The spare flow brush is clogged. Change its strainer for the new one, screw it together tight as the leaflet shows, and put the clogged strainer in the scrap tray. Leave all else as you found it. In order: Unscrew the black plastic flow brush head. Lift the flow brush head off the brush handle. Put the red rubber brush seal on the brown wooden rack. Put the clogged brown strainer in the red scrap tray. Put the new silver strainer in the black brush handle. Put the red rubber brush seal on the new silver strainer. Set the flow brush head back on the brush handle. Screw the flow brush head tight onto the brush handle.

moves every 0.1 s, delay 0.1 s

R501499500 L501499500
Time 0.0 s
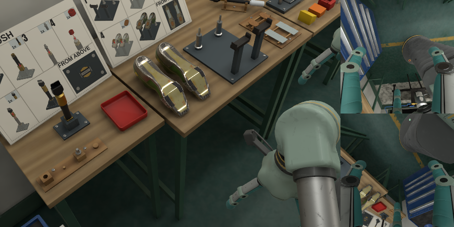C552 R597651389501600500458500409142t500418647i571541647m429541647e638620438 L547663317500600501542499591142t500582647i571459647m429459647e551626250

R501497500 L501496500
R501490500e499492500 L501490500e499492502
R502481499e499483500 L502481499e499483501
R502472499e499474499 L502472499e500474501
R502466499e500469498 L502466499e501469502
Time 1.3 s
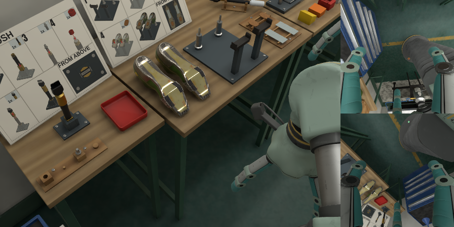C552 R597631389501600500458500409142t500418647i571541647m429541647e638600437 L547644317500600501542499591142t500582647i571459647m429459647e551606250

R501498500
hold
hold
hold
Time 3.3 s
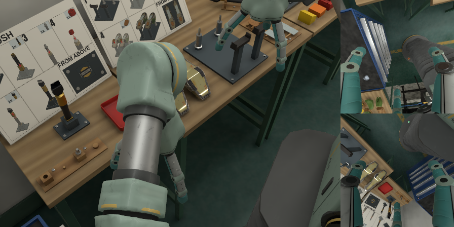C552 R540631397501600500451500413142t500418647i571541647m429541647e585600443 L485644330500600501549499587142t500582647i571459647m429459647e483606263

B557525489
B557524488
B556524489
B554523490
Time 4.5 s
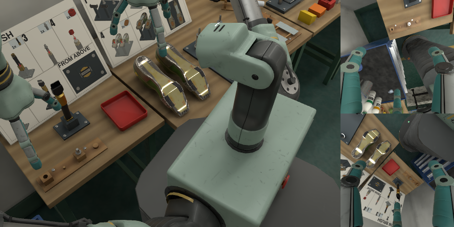C552 R483631410501600500444500417142t500418647i571541647m429541647e533600452 L422644348501600501556499583142t500582647i571459647m429459647e418606280

B517507497
B511505498
B505502499
hold
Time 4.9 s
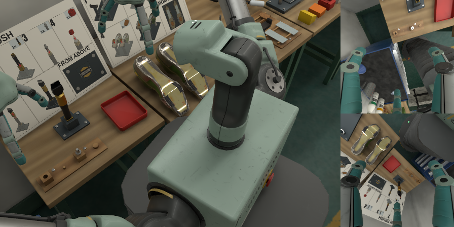C552 R477631412501600500443500418142t500418647i571541647m429541647e526600453 L416644350501600501557499582142t500582647i571459647m429459647e409606283

hold
hold
hold
hold
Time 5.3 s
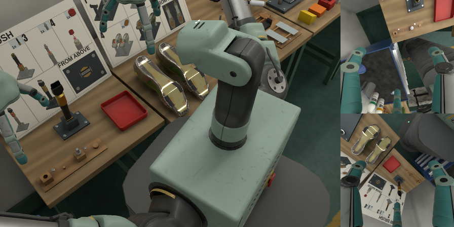C552 R478631412501600500443500418142t500418647i571541647m429541647e526600453 L417643350500600501557499582142t500582647i571459647m429459647e409606283

hold
hold
hold
R497500499500502500500t500501500i499500500m501500500
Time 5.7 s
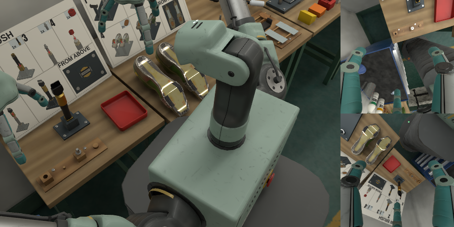C552 R477631412501600500443500418142t500418647i571541647m429541647e526600453 L416644350500600501557499582142t500582647i571459647m429459647e409606283

R491501500500504500500t500505502i493496503m507496503
R482503500500506500500t500503500i497499500m503499500
R475504500500508500500t500508502i490494503m510494503
R468507500500511500500t500519504i475486505m525486505
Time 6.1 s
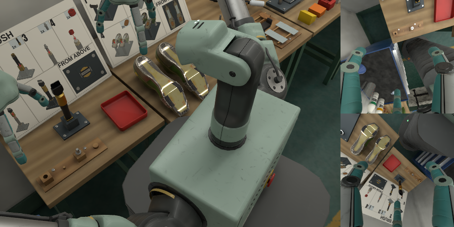C552 R473632412501600500440500420138t500422648i566539648m434539648e524600453 L416644350500600501557499582142t500582647i571459647m429459647e409606283

R461509500500514500500t500504499i498499498m502499498
R455512500500516501500t500504499i501500499m499500499
R451514499500517501500t500502499i496498499m504498499
R450516500501518501500t500496498i505503497m495503497
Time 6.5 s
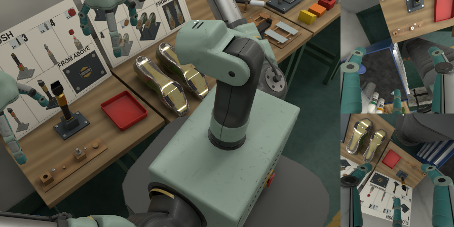C552 R460635413501600499428500430120t500431648i559534649m441534649e515601450 L416644350500600501557499582142t500582647i571459647m429459647e409606283

R450519501501518500500t500504498i497498497m503498497
R451520501500518500500t500504498i498499497m502499497
R451522501500518501500t500510499i494496498m506496498
R453524501500518501500t500511500i491495500m509495500
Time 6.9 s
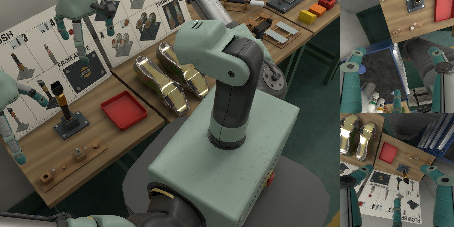C552 R442642413501600499414501449108t500437647i553531647m447531647e500606443 L416644350500600501557499582142t500582647i571459647m429459647e409606283

R455527501501518501500t500510500
R457531501501519501500
R459533501501518501500t500505500i493496500m507496500
R463534501500518501500t500505500i491495500m509495500
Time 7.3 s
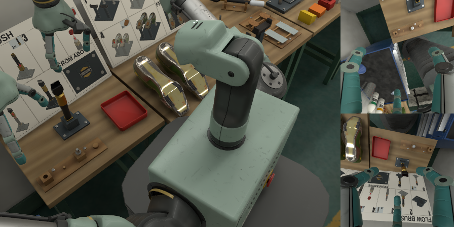C552 R428651413501600500406501465092t500446647i547527647m453527647e492611439 L416644350500600501557499582142t500582647i571459647m429459647e409606283

R469534501500516501500t500506500i490494500m510494500
R476533500500514501500t500508500i496497500m504497500
R482530500500512501500t500507500i496497500m504497500
R488524500500510501500i496498500m504498500
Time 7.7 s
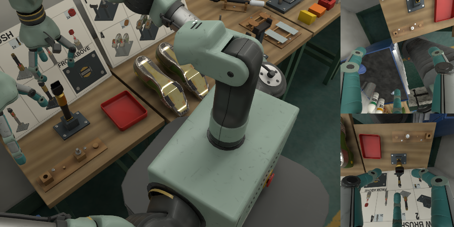C552 R418662413501600500402501482073t500454647i538522647m462522647e483619435 L416644350500600501557499582142t500582647i571459647m429459647e409606283

R492518500500507501500t500505500
Rt500509498i488493497m512493497
R500504499500502500500t500502500i499499500m501499500
R501501500
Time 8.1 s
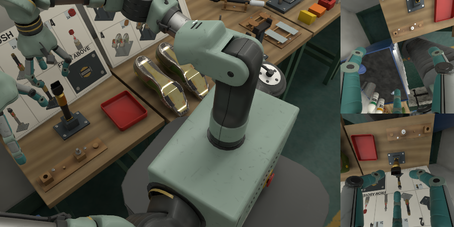C552 R415668413500600500400500490057t500462646i531518646m469518646e480624434 L416644350500600501557499582142t500582647i571459647m429459647e409606283

Rt500497501i505503501m495503501
hold
hold
hold
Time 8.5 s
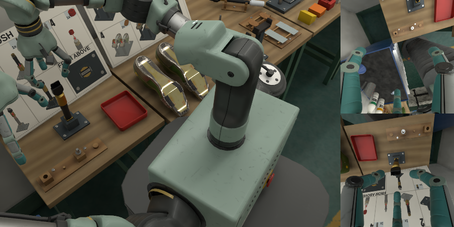C552 R414668413501600500400501491064t500460647i535520647m465520647e480624433 L416644350500600501557499582142t500582647i571459647m429459647e409606283

R503498500
R504497500
hold
hold
hold
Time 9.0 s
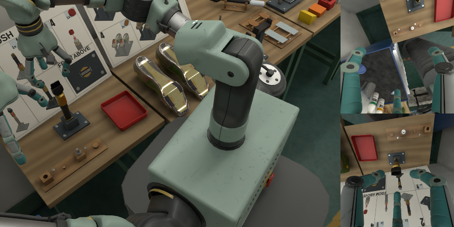C552 R415668413501600500400501491064t500460647i535520647m465520647e480624434 L416644350500600501557499582142t500582647i571459647m429459647e409606283

R503502500
R503506501500501500500
R503511501
R503515502500502501500
R503520502500503501500
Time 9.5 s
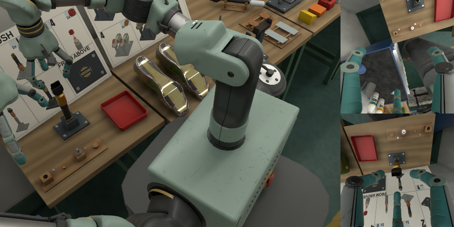C552 R415670413501600500400501492064t500460647i535520647m465520647e481626435 L416644350500600501557499582142t500582647i571459647m429459647e409606283

R503525502500504500500
R503529501500504500500
R502530501500504500500t500504500i496498500m504498500
R502530500500504500500t500505500
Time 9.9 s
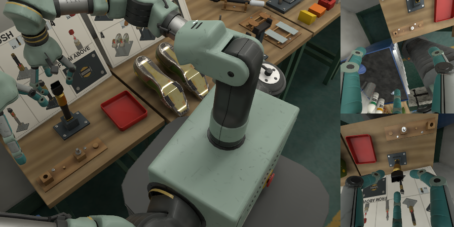C552 R416678414500600500400500495064t500460647i535520647m465520647e481631437 L416644350500600501557499582142t500582647i571459647m429459647e409606283

R502529501t500505500i496497500m504498500
R502526500500503500500t500505500i496497500m504497500
R502522500t500505500i496497500m504497500
R502517500500502500500t500505500i496498500m504497500
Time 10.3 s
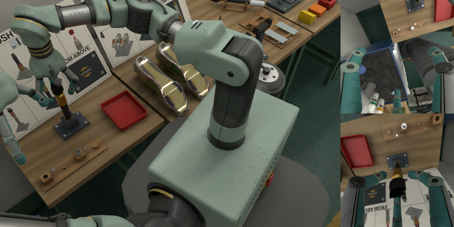C552 R416688414501600500400501499054t500466647i531517647m469518647e481638439 L416644350500600501557499582142t500582647i571459647m429459647e409606283

R502512500500502501500t500501500i498499500m502499500
R502507500t500508498i489494497m511494497
Rt500501500i498499500m502499500
R502500500500500500500t500509497i490494496m511494496
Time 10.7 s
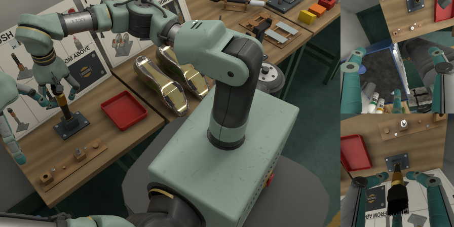C552 R416693414500600500400500501044t500470646i526515646m474515646e481642440 L416644350500600501557499582142t500582647i571459647m429459647e409606283

Rt500498501i503502501m497502501
hold
hold
R501498500t500499501i502501501m498501501
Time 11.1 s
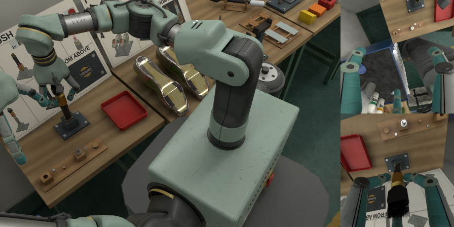C552 R416693414500600500400500501037t500473646i523513645m478513645e481642440 L416644350500600501557499582142t500582647i571459647m429459647e409606283

R500498499t500504500i497499500m503499500
Rt500505500i496498500m504498500
Rt500505500
Rt500505500i497498500m503498500
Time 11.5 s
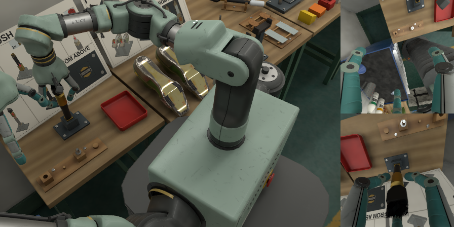C552 R416693414500600500400500501036t500475647i523513646m477513646e480642439 L416644350500600501557499582142t500582647i571459647m429459647e409606283

R502499500t500505500i497498500m503498500
Rt500505500i497498500m503498500
Rt500505500i497498500m503498500
Rt500500499i496498500m504498500
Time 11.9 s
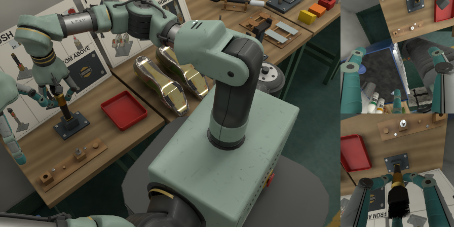C552 R416693414500600500400500501027t500480647i519511646m481511646e480642439 L416644350500600501557499582142t500582647i571459647m429459647e409606283

Rt500499499i501500500
Ri501500500m504498500
Rm504498500
Rt500499500m504498500
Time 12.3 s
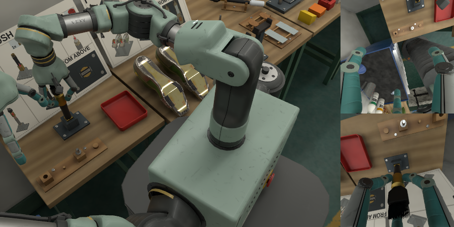C552 R416693414500600500400500501024t500480646i519511647m484509646e480642439 L416644350500600501557499582142t500582647i571459647m429459647e409606283

Rt500502500i496498499m502499499
Rt500506498i491496496m506497496
Rt500505498i493496497m505497497
Rt500505498i492496497m506497497
Rt500505497i491495496m507496496
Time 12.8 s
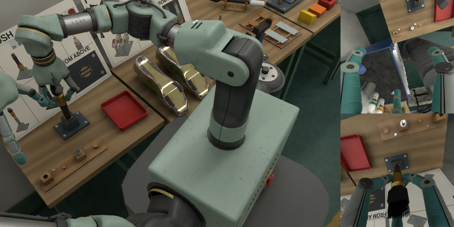C552 R416693414500600500400500501021t500481646i518510646m486508646e480642439 L416644350500600501557499582142t500582647i571459647m429459647e409606283

Rt500506498m508496496
hold
Rt500503499i495498498m504498498
Rt500499500i500500501m500501500
Rt500498500i501501500m499501500
Rt500497500i503501500m498502500
Rt500496500i503502500m497502500
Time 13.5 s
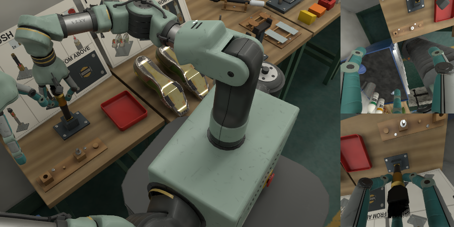C552 R416693414500600500400500501024t500479646i519511647m485508646e480642439 L416644350500600501557499582142t500582647i571459647m429459647e409606283

Ri503502500m497502500
Ri501501500
Rt500499500m495503500
Rt500499500
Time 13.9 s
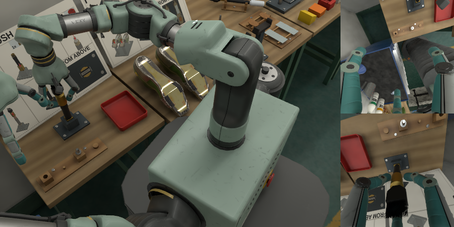C552 R416693414500600500400500501031t500476646i522512647m482510646e480642439 L416644350500600501557499582142t500582647i571459647m429459647e409606283

Ri500501500m496502501
R502499499t500499500
R503499498
R504499498i501500500
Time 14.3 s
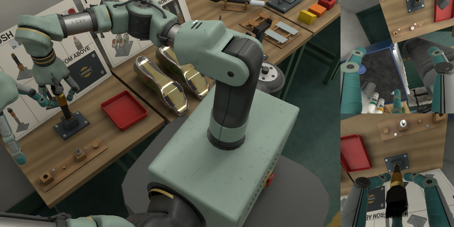C552 R416693413500600500400500501035t500475646i522513647m478513647e480642439 L416644350500600501557499582142t500582647i571459647m429459647e409606283

hold
hold
hold
Rt500503500i496498500m504498500
Rt500504500m505497500
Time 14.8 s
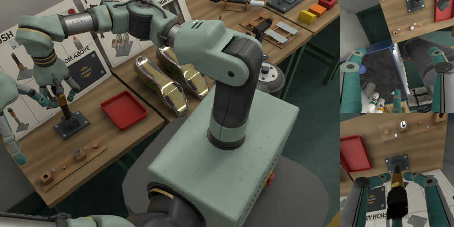C552 R416693413500600500400500501036t500474646i523513647m478513647e481642440 L416644350500600501557499582142t500582647i571459647m429459647e409606283

Ri495497500
Rt500504501i495497500m505497500
Rt500504501i495497500m505497500
Rt500505500i495497500m505497500
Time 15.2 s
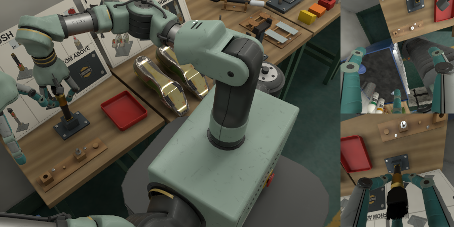C552 R416693413500600500400500501024t500479647i517510647m483510647e481642440 L416644350500600501557499582142t500582647i571459647m429459647e409606283

Rt500502499i498499499m503499499
Rt500513493i483490490m518490489
Rt500525485i469482477m531482476
Rt500532479i462478466m538478465
Rm537479467
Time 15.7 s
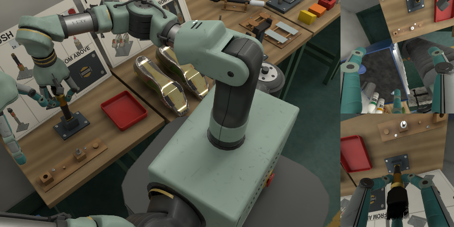C552 R416693413500600500400500501019t500483646i516509646m485508646e481642440 L416644350500600501557499582142t500582647i571459647m429459647e409606283

L502499500
hold
Rt500529481
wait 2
R502497499
R502496499
hold
Ri462479466m537481468
hold
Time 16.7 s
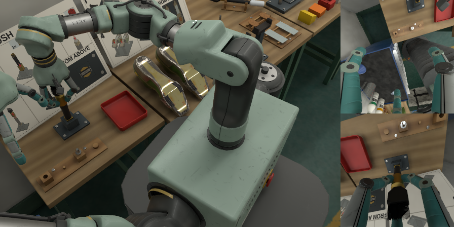C552 R416693413500600500400500501018t500483645i516509646m486508646e481642440 L416644350500600501557499582142t500582647i571459647m429459647e409606283

hold
R502497500500496500500e498503498
R502497500500492500500
R502498500500488500500
R502499500500484500500
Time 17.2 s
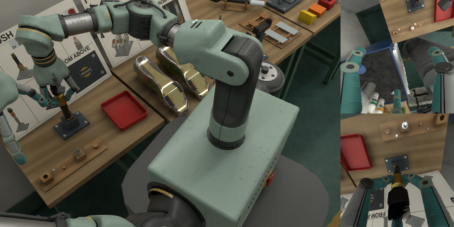C552 R416693413500600500400500496018t500483645i516509646m486508646e481643440 L416644350500600501557499582142t500582647i571459647m429459647e409606283

R502499500500481500500
R502498500500478500500
R502498500500474500500
R502498500500471500500t500528482i465475467m540485468
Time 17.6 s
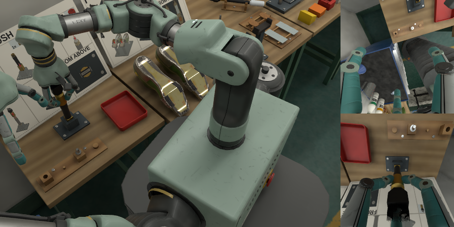C552 R416693413500600500403500475018t500483645i513511645m483505646e481642440 L416644350500600501557499582142t500582647i571459647m429459647e409606283

R501498500500468500500
R501498500500465500500i468473468m543488467
R501498500500464500500
R501498500500463500500i472470468m545493467
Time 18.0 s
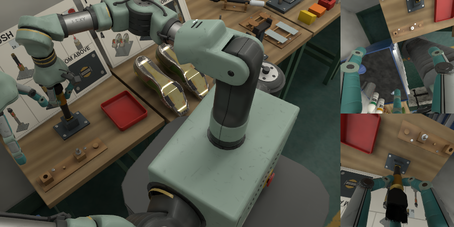C552 R416693413501600500418501442019t500484645i508514644m481500645e481640440 L416644350500600501557499582142t500582647i571459647m429459647e409606283

R501498500500466500500i473468468
R501497500500471500500i474467467m546495467
R501498500500481500500
Rt499528482i474467468m546495467
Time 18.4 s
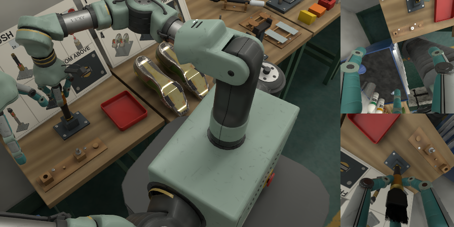C552 R416693413501600501444501417018t500483645i510513645m482502646e481638439 L416644350500600501557499582142t500582647i571459647m429459647e409606283

R502498500499496500500
Ri463474467m538488470
Ri458480466m531484473
Rt500525485i452488466m524480477
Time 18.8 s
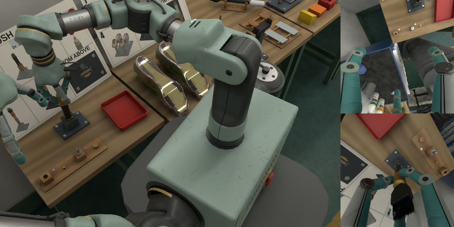C552 R414693414501600500449501414021t500487643i526496645m500516642e481637439 L416644350501600501557499582142t500582647i571459647m429459647e409606283

Rt500522487i449494465m517473479
Ri465509482m513464478
Rt500515491i472512489m509469485
R505494492499500499500t500503499i480517498m504472491
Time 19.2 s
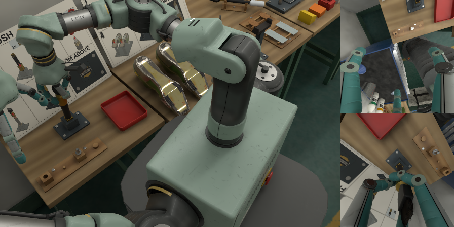C552 R415694415500600501449501414018t500492642i512484637m506522640e482638440 L416644350500600501557499582142t500582647i571459647m429459647e409606283

Rt500476510i507529513m480489508
Rt500443509i541546514m444510511
Rt500434503i554550507m436521504
Rt500450496i548537499m454520500
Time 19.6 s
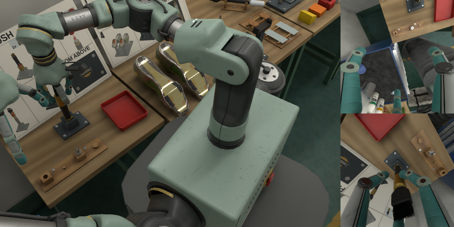C552 R416692413500600500449500414058t500456653i531512652m473520652e481637440 L417643350500600501557499582142t500582647i571459647m429459647e409606283

Rt500476494i529520493m468515493
Rt500491497
hold
Rt500498499
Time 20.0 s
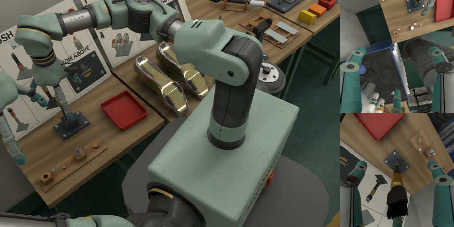C552 R415693413501600500449500414142t500419647i570540647m431540648e481637439 L416644350501600501557499582142t500582647i571459647m429459647e409606283

Rt500502500i498499500m501500500
Rt500506500i496498500m504498500
hold
Ri497498500m503498500
Rt500505501i492495502m508496502
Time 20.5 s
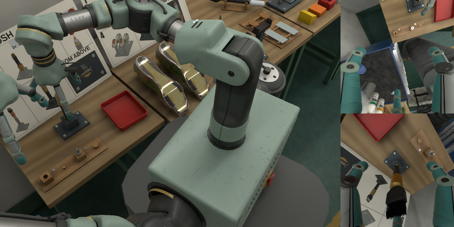C552 R416693413501600500449500414138t500423647i567539647m433539647e481637439 L416644350500600501557499582142t500582647i571459647m429459647e409606283

R502499500t500499500i499499500m500500499
Rt500504501i492496502m507496502
Rt500498499i502501499m498501499
R502499501t500507499i494497499m506497499
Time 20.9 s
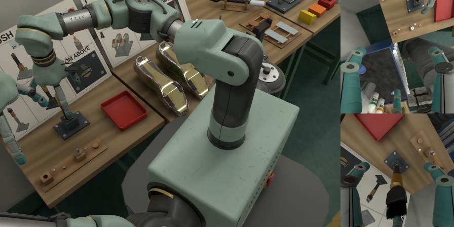C552 R416693413501600500449500414128t500426648i561535648m438536648e481637439 L416644350500600501557499582142t500582647i571459647m429459647e409606283

Rt500510499i494496499m506496499
Ri495497500
Rt500514501i483490501m517490501
Rt500496500i500500499m500500499
